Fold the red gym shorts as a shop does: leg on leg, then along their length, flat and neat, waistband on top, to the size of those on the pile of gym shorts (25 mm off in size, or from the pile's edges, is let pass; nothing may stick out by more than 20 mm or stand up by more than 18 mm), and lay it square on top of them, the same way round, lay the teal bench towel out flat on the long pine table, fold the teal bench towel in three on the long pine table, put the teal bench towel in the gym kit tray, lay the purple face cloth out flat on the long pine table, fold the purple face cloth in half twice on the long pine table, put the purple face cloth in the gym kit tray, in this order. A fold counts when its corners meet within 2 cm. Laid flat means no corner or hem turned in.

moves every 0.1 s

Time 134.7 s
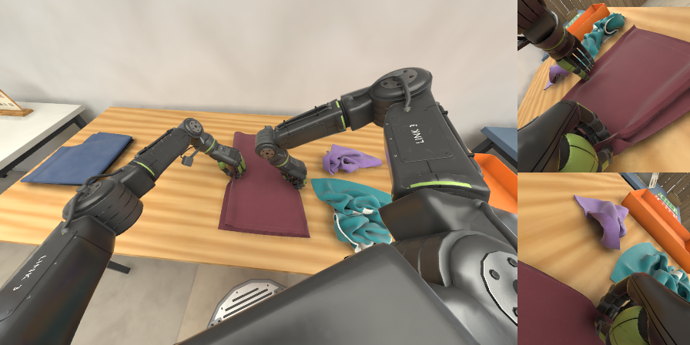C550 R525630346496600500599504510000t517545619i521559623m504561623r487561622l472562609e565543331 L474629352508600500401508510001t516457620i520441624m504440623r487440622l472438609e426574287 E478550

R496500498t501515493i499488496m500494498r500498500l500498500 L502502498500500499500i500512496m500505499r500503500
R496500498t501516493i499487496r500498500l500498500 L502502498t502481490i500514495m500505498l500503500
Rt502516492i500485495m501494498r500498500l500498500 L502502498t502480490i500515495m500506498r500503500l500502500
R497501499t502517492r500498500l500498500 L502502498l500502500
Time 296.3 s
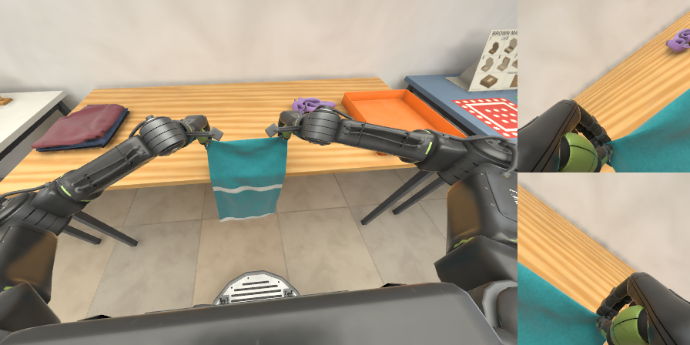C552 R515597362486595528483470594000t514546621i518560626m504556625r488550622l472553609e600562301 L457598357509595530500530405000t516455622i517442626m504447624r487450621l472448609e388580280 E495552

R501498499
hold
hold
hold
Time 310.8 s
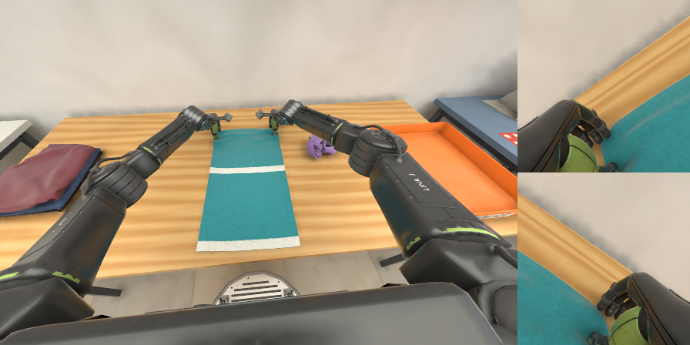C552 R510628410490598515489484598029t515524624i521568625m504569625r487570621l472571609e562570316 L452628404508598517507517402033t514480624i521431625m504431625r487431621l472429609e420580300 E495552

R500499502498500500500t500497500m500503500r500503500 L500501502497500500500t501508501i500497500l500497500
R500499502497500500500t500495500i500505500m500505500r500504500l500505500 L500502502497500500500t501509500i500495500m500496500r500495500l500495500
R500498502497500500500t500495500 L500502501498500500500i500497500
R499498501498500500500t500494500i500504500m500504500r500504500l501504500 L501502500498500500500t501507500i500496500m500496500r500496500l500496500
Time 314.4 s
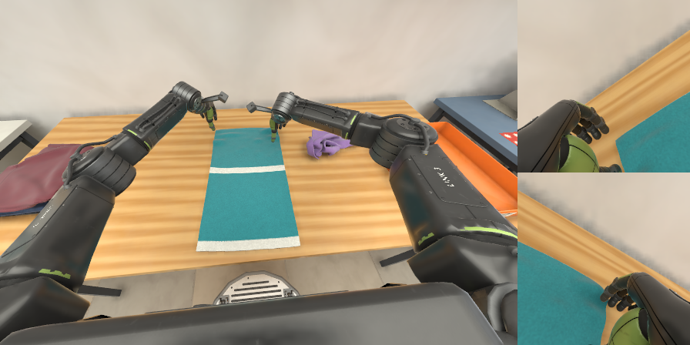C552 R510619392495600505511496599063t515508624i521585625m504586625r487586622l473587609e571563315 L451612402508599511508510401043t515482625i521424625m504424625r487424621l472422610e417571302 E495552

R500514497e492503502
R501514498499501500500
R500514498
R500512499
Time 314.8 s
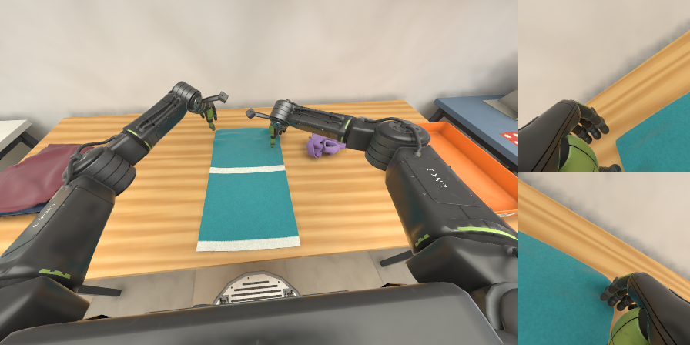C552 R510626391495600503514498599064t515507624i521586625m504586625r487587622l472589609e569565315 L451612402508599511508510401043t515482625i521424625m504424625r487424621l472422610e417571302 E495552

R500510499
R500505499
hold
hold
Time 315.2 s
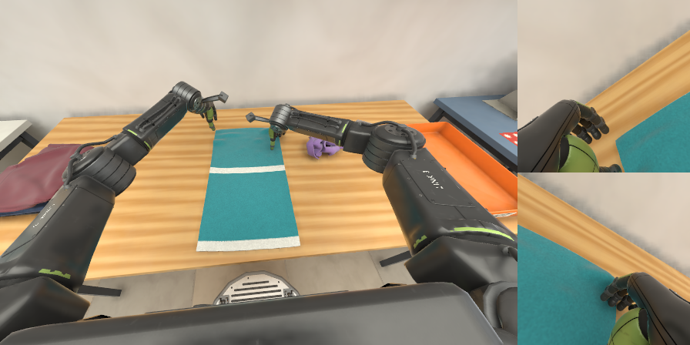C552 R510629392495600503514498599064t515507624i521586625m504586625r487587622l472589609e568566315 L451612402508599511508510401043t515482625i521424625m504424625r487424621l472422610e417571302 E495552

R500501498t500502500i500499500r500496500l500496500
R500501497t501507500i500496500m500498500r500494500l500494500
R500500496t501516499i500492500m500496500
R500500496t502525497i500487499m500492499r500496500l500497500
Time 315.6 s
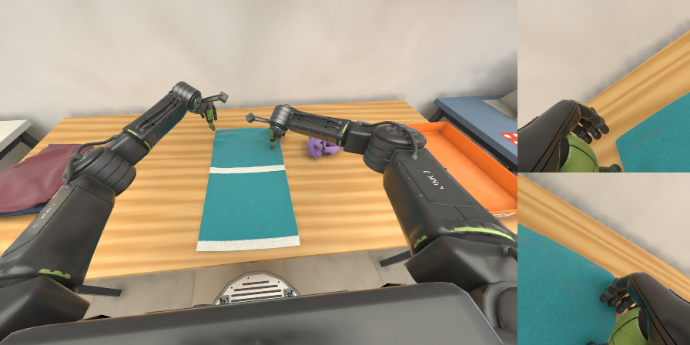C552 R510629391495600503513498599052t515516624i521581625m504585625r487581622l472583609e569566315 L451612402508599511508510401043t515482625i521424625m504424625r487424621l472422610e417571302 E495552

R500500496t502532493i499483498m500489498r500496500l500497500
R500500496t502523494i499485498m500489499r500493500l500493500
R500500496t500509498i500491499m500491500r500491500l500491500
R500499496t500498502r500492500l500491500
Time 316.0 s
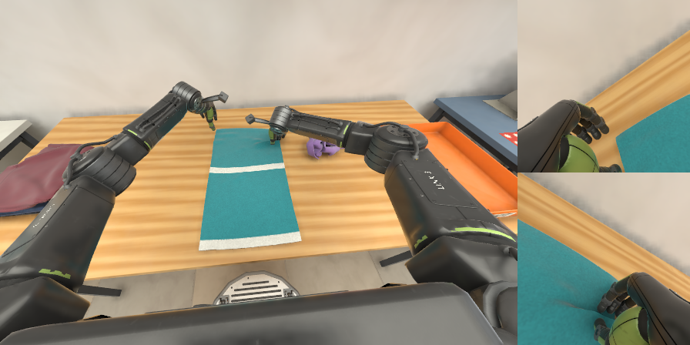C552 R510629390495600503513498599013t517541619i521565623m504572624r487573622l472575609e569567315 L451612402508599511508510401043t515482625i521424625m504424625r487424621l472422610e417571302 E495552

R500499496t499491504i500502501m500498501r500496500l500496500
R500499496t499486504i500506502m500501501r500501500l500501500
Rt499483503i500508502m500502501r500503500l500504500
R500500497t499488502i500504501m500499501r500501500l500501500
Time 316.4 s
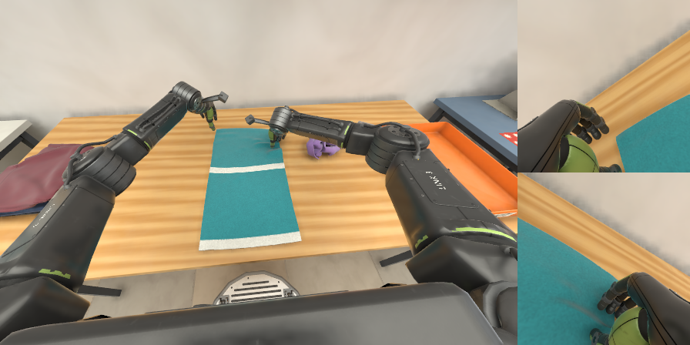C552 R510629389495600503514497599031t516526623i521571625m504573625r487573622l472575609e570567315 L451612402508599511508510401043t515482625i521424625m504424625r487424621l472422610e417571302 E495552

R500500496t499492502
R500500496t499499501i500498500m500496500r500497500l500496500
R500500496t500507499i500497499m500499499r500494500l500495500
R500501496t501516497i500492499m500497499l500495500
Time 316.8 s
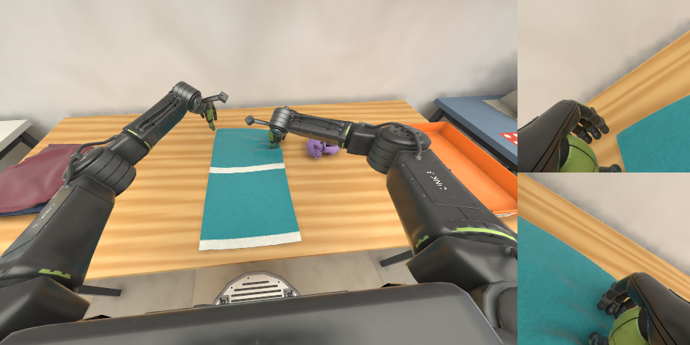C552 R510629388495600503513497599029t515526624i521569625m504571625r487569622l472571609e571566315 L451612402508599511508510401043t515482625i521424625m504424625r487424621l472422610e417571302 E495552

R500501496t502524493i500488497m500495498r500496500l500496500
R499500496t502522492i500488497m500494498r500498500
Rt501513495i500492498m500494499r500497500l500497500
Rt500502500i500498500r500496500l500497500
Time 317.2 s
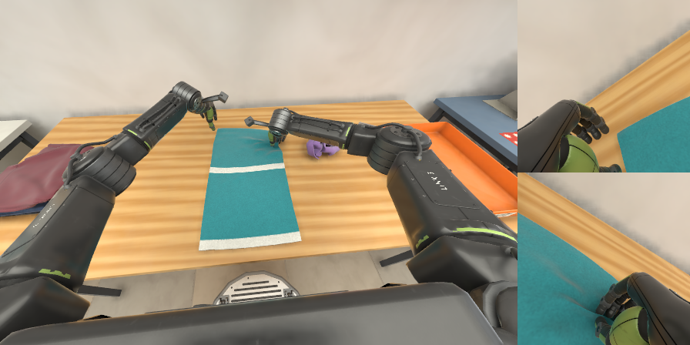C552 R510629387495600503514498599004t517544619i521560623m504565623r487565622l472567609e571567315 L451612402508599511508510401043t515482625i521424625m504424625r487424621l472422610e417571302 E495552

Rt500498502i500499501m500499501l500497500
Rt499495503i500500501r500497500l501497500
Rt499494503m500500501r500497500l501497500
Rt499494502i500501500m500499501r500497500l500497500
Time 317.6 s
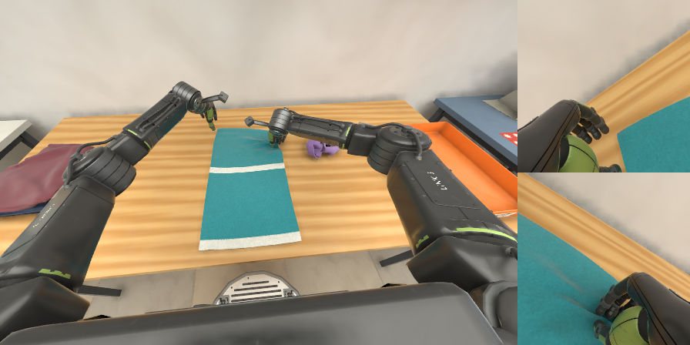C552 R510629387495600503514498599008t516539622i521560624m504565624r487561622l473563609e571567315 L451612402508599511508510401043t515482625i521424625m504424625r487424621l472422610e417571302 E495552

hold
Rt500497501i500501501l500498500
Rt500497501i500501501r500499500
Rt500497501i500501501
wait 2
Rt500498501i500501500
Rt500497501i500502500l500501500
Rt500494501i500504500m500502500r500505500l500505500
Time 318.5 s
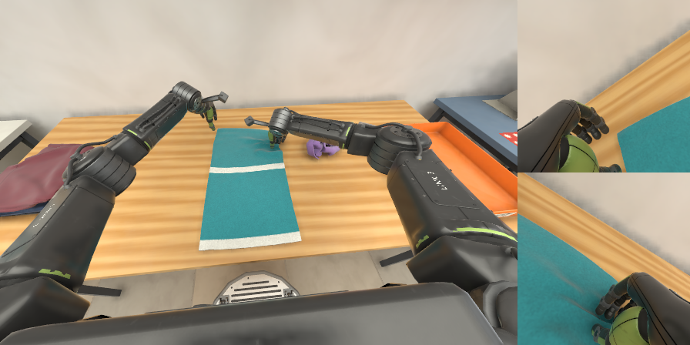C552 R510629387495600503514497599014t515535624i521562625m504564625r487559622l473561609e571567315 L451612402508599511508510401043t515482625i521424625m504424625r487424621l472422610e417571302 E495552

Rt500491501i500507501m500504501r500509500l500508500
Rt500490501i500507501m500505501r500509500l500509500
Rt500491501m500505501r500507500l500507500
Rt500493500i500504500
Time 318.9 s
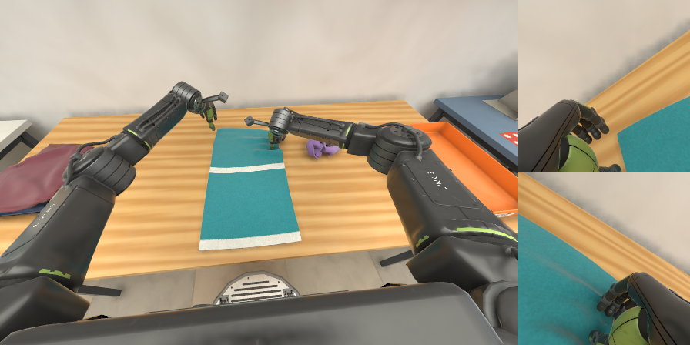C552 R509629387495600503514498599027t515526624i521568626m504568625r487569622l472571609e571567315 L451612402508599511508510401043t515482625i521424625m504424625r487424621l472422610e417571302 E495552

Rt499494500m500503500
Ri501503500
Rt499494500i501505500m500505500r500503500l500503500
R501500500
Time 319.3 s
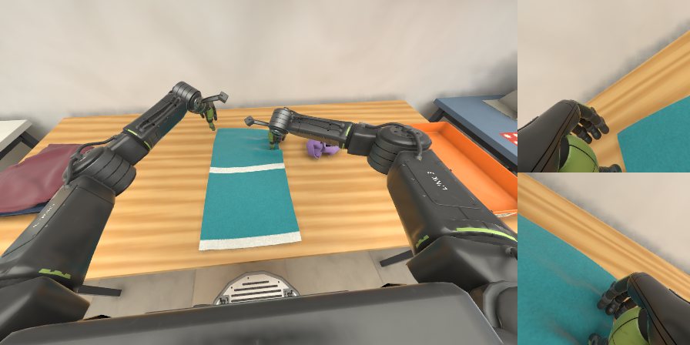C552 R510629387495600503514498599035t515522624i521572625m504572625r487571622l472573609e571567315 L451612402508599511508510401043t515482625i521424625m504424625r487424621l472422610e417571302 E495552

R501500501t500492501i500507500m500507501r500504500l500505500
R501500501t500493501i500506500m500506501r500503500l500503500
R501501501t500491500i499508499m500508500r500504500l500504500
R500501502t500492500i499504500m500507500l500503500
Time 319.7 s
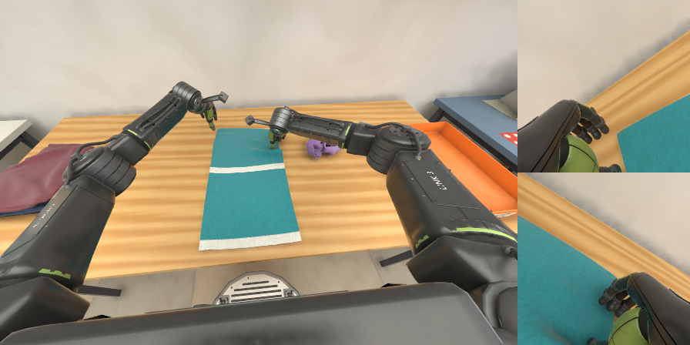C552 R510629388495600503514498599048t515516624i521579625m504578625r487576622l472578609e571567315 L451612402508599511508510401043t515482625i521424625m504424625r487424621l472422610e417571302 E495552

R500501502t500490499m500508500r500505500l500505500
R501500502i500499501
R501500503t500491499i500501500m501508500r500505500l500505500
R501500503t500493500
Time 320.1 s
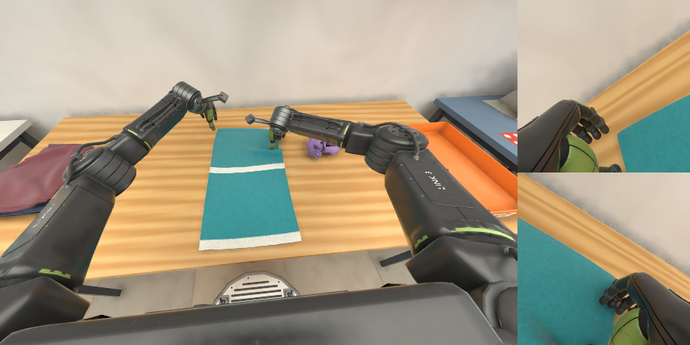C552 R510629389495600503514498599058t515508623i521580625m504584625r487581622l472583609e570567315 L451612402508599511508510401043t515482625i521424625m504424625r487424621l472422610e417571302 E495552

R501500504t500492500i500506500m500508500r500505500l500504500
R501500504t500494500i501506500
R501500504t500493500i501508500m500508501r500505500l501502500
R501500504t500496500i501507500l501501500
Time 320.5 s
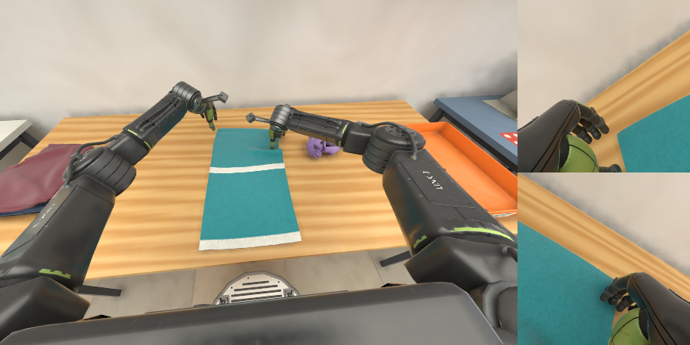C552 R510629391495600503514498599072t515502624i521587625m504590625r487586622l472587609e569567315 L451612402508599511508510401043t515482625i521424625m504424625r487424621l472422610e417571302 E495552

R501498506i500503500m500504501l501502500
R501493508t500506501i499496500m499500500r500496500l500498500
R502488511t500515501i499490500m499496500
R502483513t501525499i499487499m500492499
